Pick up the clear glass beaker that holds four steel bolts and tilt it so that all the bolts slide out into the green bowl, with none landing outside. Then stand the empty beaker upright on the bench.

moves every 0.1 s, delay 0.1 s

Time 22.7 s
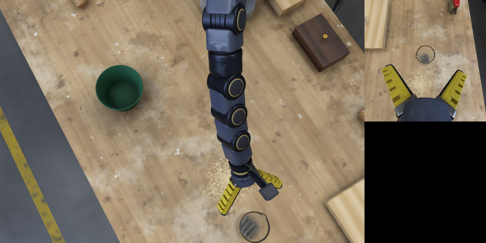C576 R534711260528572437409500459088e515638328

R510532485494500497500e518542495
R505527490495500498500e516533496
R503516493496500499500e512521498
hold
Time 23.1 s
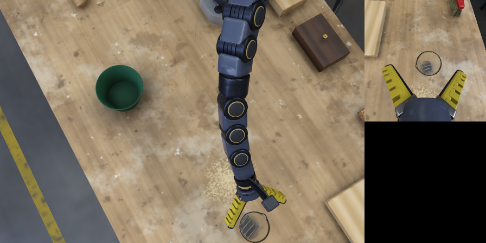C576 R538724254530567432409500459088e522656325

hold
hold
R499501500
R493507501
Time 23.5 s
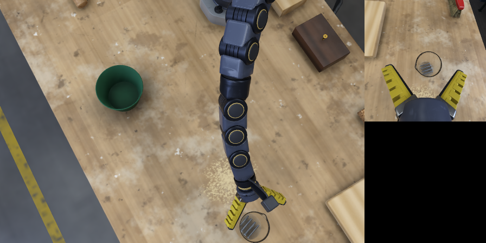C576 R538724254530566431409500459088e523658325

R489515501500501499500e496512498
R494522496e503518492
R501525491e512522487
R505524488e514523486
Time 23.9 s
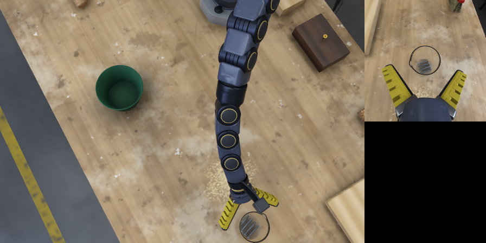C576 R535731253530566431408501460088e523663323

R505521488
R504517492
R503510494
R502504497
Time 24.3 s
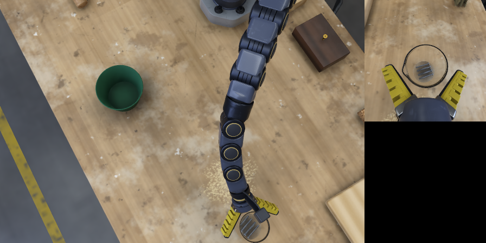C576 R537740248530566431408500460088e529672318

hold
R501500500
R500500500500500500460
R500500500500500500460
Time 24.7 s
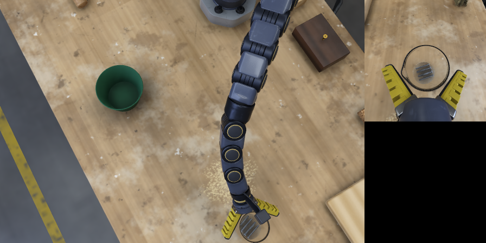C576 R537740248530565431408500460088e530674318

R500500500500500500460
R500500500500500500460
R500500500500500500490
R500500500500500500490
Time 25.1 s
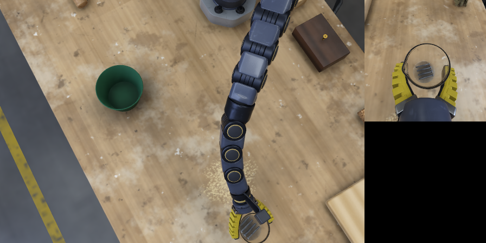C576 R537740248530565431408500460066e530674318

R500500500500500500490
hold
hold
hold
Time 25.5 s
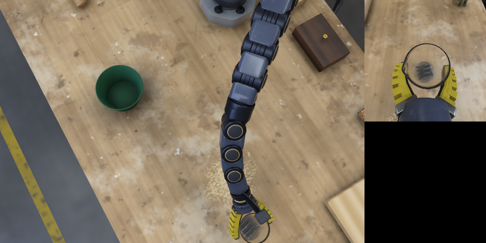C576 R537740248530565431408500460066e530674318

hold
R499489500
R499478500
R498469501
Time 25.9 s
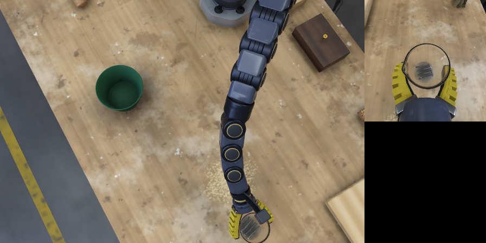C576 R537737248530565431408500460067e529672318

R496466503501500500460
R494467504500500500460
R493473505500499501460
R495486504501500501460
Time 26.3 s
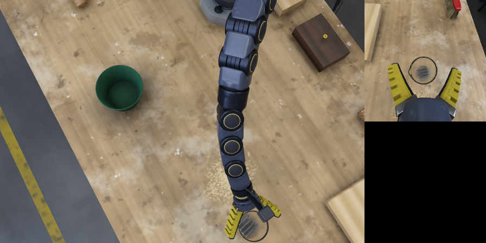C576 R536723249530565431408500460081e523658320

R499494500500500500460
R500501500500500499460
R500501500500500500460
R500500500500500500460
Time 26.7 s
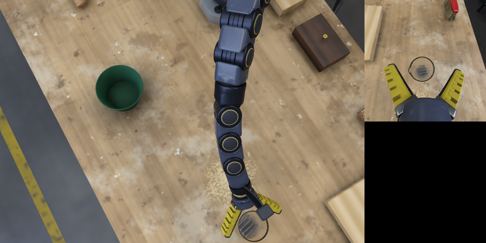C576 R535721250530565431408500460085e520654320

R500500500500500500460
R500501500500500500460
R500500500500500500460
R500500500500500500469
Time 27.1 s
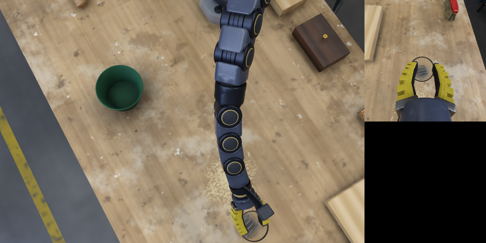C576 R535721250530565431408500460023e520654320

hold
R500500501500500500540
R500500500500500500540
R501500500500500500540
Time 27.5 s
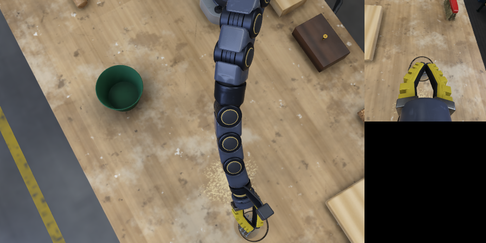C576 R535721250530565431408500460007e520654320

R500500500500500500540
R500500500500500500540
R500500500500500500532
hold
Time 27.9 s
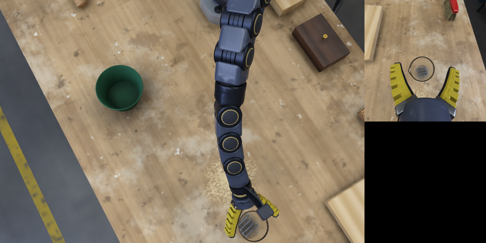C576 R535721250530565431408500460085e520654320

hold
R499502502
R497509510
R497517517501499500500
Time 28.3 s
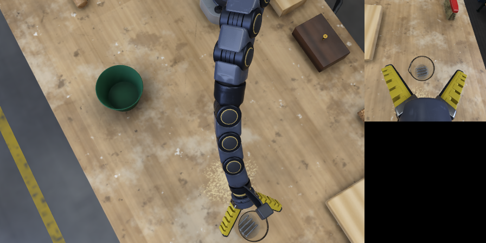C576 R534722251530565430408500460088e520655321

R501525508
R505530495
R505530489
R505525487
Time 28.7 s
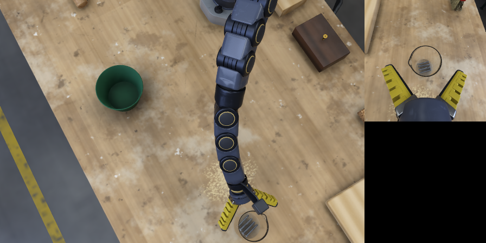C576 R535733252531566432409500459088e522663321

R505517489e512519490
R503511493
R502506497
hold
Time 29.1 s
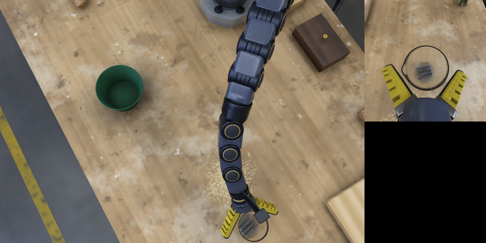C576 R537740248531566432409500459088e528672317

hold
R500499500500500500460
R500499500500500500460
R500500500500500500460
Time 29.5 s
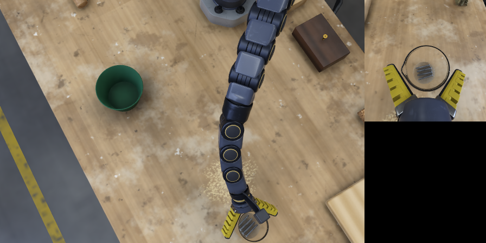C576 R537740248531566431409500459079e529673317

R499500500500500500460
R499500500500500500490
R500500500500500500490
R500500500500500500490
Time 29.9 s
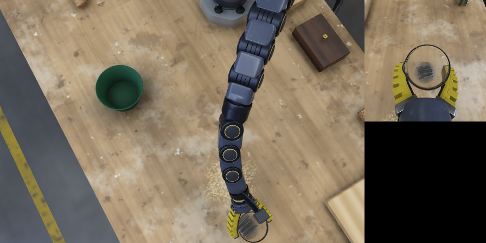C576 R536740248531566431409500459066e528673317

hold
hold
hold
hold
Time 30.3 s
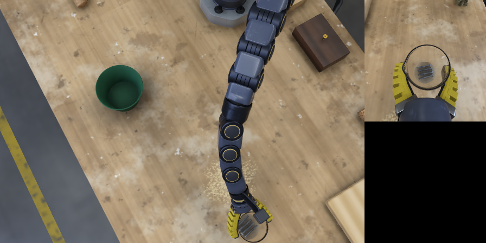C576 R536740248531566431409500459066e528673317

R500489500
R499478500
R498470502
R497465503
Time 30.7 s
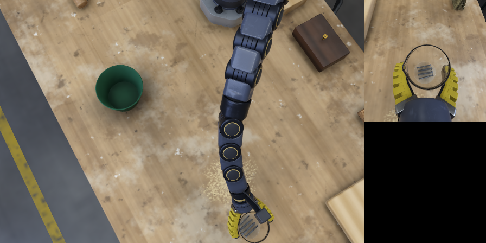C576 R536734249531566431409500460066e526668317

R495466504
R493473505
R495485503
R500496501
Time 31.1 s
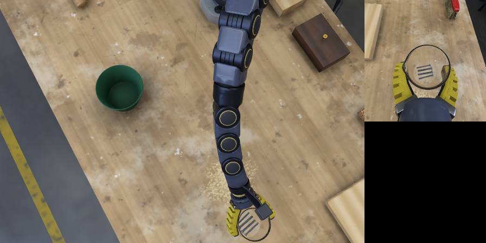C576 R534721250531566431409501460066e520654320

hold
R500500500
R498499502500500501500
R490492509499499504500
R480485517498498507500
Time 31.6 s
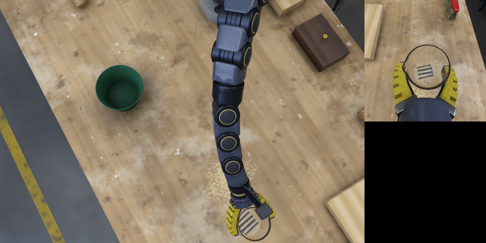C576 R533720251530566432409499459066e517652322

R469481524497497510500
R462483531498497513500
R460484533497497513500
R459488534497496513500
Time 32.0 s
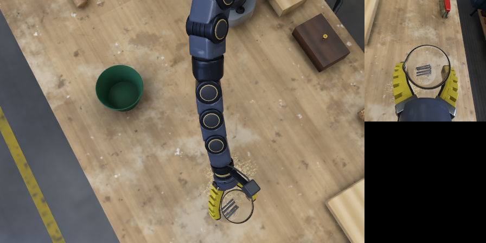C576 R522714261523568430411486456066e506645331

R458491534498496514500
R457492535498497514500
R457496535498497513500
R458497535498496513500
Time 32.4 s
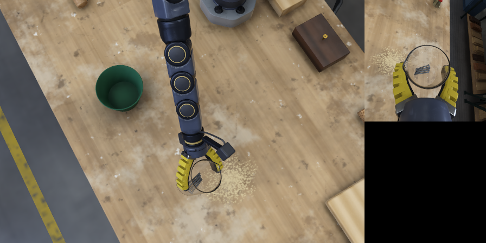C576 R504709276513568428418466453066e490641347

R457499535498496513500
R458501536498496513500
R457502536497497513500
R458503536497496513500
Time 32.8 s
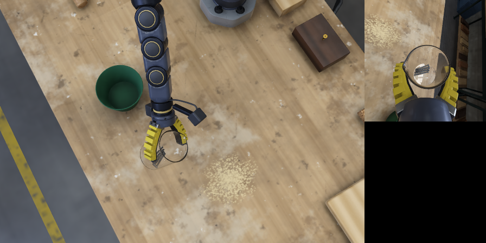C576 R486709291505567426429450450066e477642364

R457505535498496513500
R459506533498497513500
R471504524498498509500
R483503515499498505500
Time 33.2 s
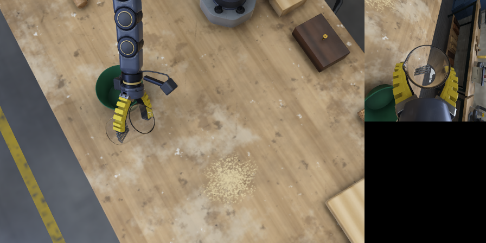C576 R466711308495563423445434449066e466648386

R488503511500499504500
R488503510500500504500
R488503510499499504500
R487503510499499504500
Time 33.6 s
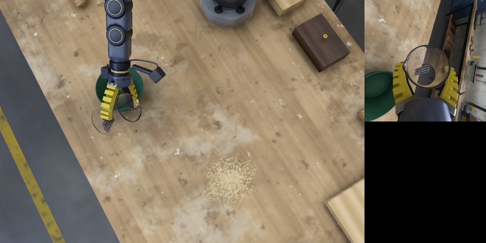C576 R461712312493563422449431449066e465649389

R488503510499499504500
R489503510499499503500
R489503509499500503500
R488503509499500504500e495500504
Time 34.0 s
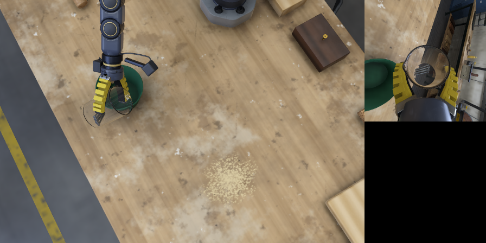C576 R456713317491562422454428448066e464651394

R489503508498499503500e494498502
R490504508498499503500e492494499
R490504509497498503500e490491496
R491503509496496502500e489491497
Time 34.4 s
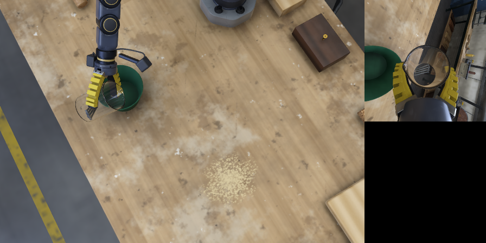C576 R450715321485562423458425448066e462651395

R492503511496495502500e489492498
R487507516497495503500
R482509518499497505500
R486505512499499505500
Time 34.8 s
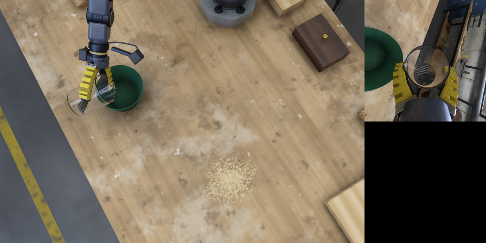C576 R445716325487558419464421450066e458648395

hold
hold
hold
R501499500499498505500
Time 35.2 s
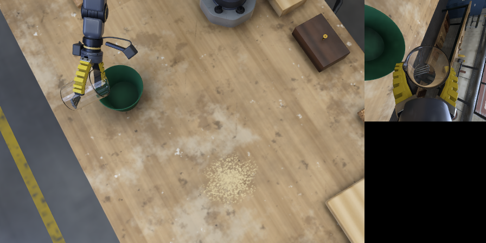C576 R442718328485556419468419450066e457649396

R502498500498497510500
R503498500497496514500e505516517
R504498500496495516500e502513510
R504500501496495517500e499510505
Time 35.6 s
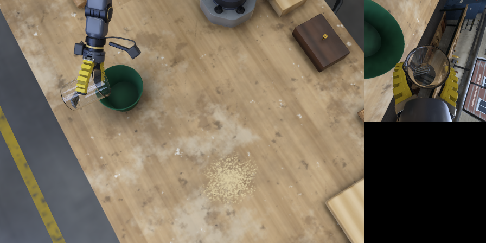C576 R443717328480550416484414452066e458655402

R504501501497494518500
R504501501496494518500
R505501501496495517500
R505501501497496516500e500515506
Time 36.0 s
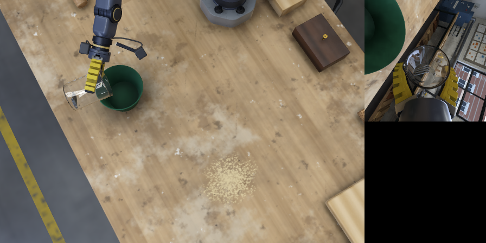C576 R444717329475541412508410456066e457659403

R505501500497496514500e500515506
R504501500497496512500
R504501500497496512500
R504501501498497511500
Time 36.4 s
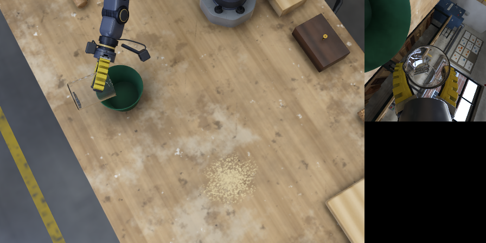C576 R446718329473531409530413462066e457664405

R503500501498497510500
R503500500498497510500
R504499501498497510500
R504498501497497510500
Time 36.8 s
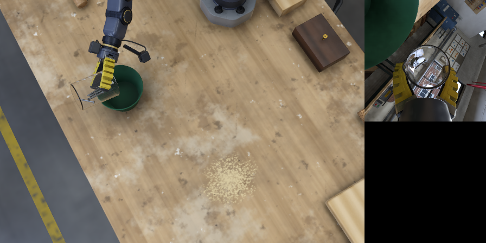C576 R448718329473523407546418466066e455667404

R503498501497497510500
R503496501498498510500
R503496501498498509500
R503497501498497508500
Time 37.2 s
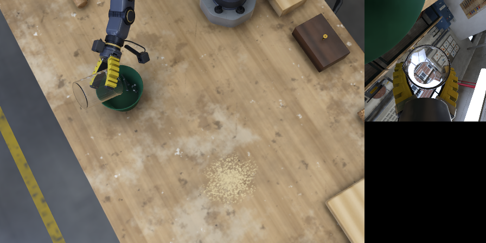C576 R449717330473515405560425471066e454669404

R502497501499498507500
R502498500499499504500
hold
hold
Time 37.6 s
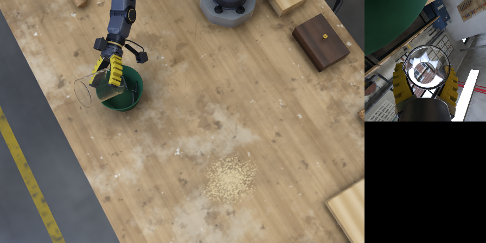C576 R450715330475511404567431475066e454670404

hold
R508499492503501495500
R518499483505502489500
R526498475506503484500
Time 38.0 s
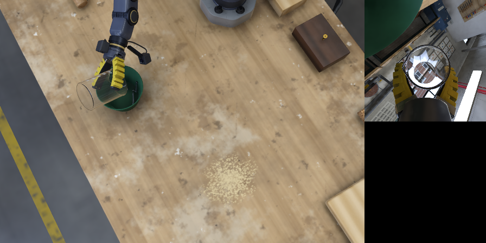C576 R453715327475515404563428472066e455669403

R531498471507503481500
R525498477506502485500
R516499486504501491500e506492483
R511500491503501494500e503486477
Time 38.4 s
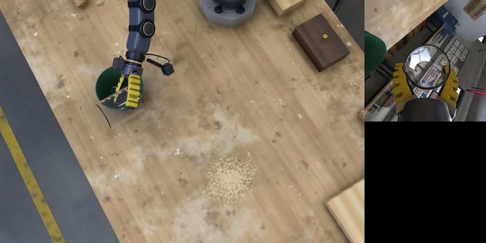C576 R464715317476530408544418462066e461667396

R509501492503501494500e503477466
R508500491502502495500e507471456
R508500491502502495500e511476460
R508500492502502495500e511485474
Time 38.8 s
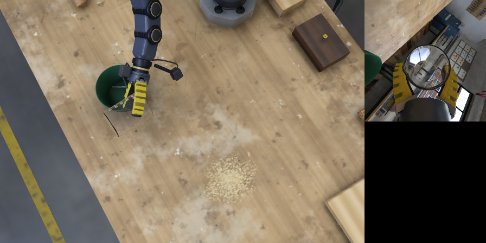C576 R468715313477535409536416459066e463658382

R509499491502501495500e509492486
R515499485504502491500e510493488
R528501472507504482500e518491479
R539502463509504476500
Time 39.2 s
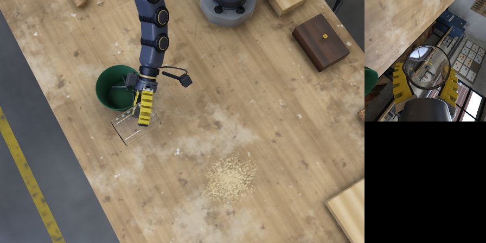C576 R476715305481546413518415451066e470652370

R543502460510504474500
R542501460510505474500
R543503460511505474500
R543505460511505474490
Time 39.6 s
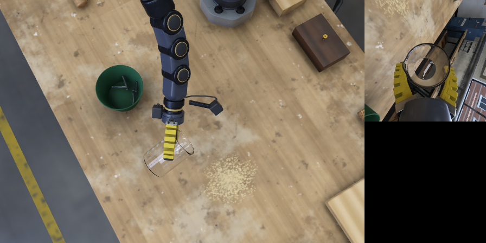C576 R493717289495562422486422439065e480648358

R543505460510505474490
R541506462509505475490
R538508465509504477500
R536509467509504478500
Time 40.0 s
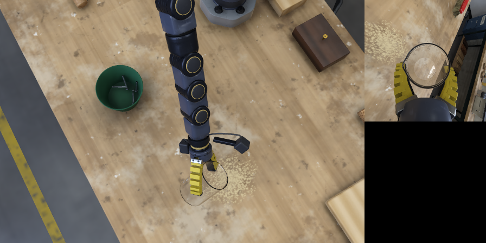C576 R511720272516572432454445431064e495647341

R535512467510505478500e538515462
R536515465510505477500e538521459
R536518467508504477500e536532464
R530520472507504480500
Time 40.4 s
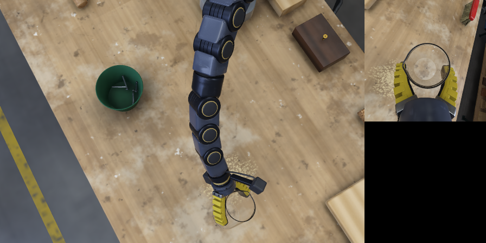C576 R527725257537572442435475428064e512654324

R522523480507503483500
R514526488506502486500
R506524494503502491500
R502521498502502496500
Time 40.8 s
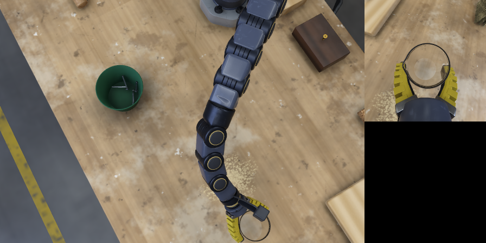C576 R536735249551567446429498430064e521671315

R499514499501501499500
R498509500
R498505501500500500500
hold
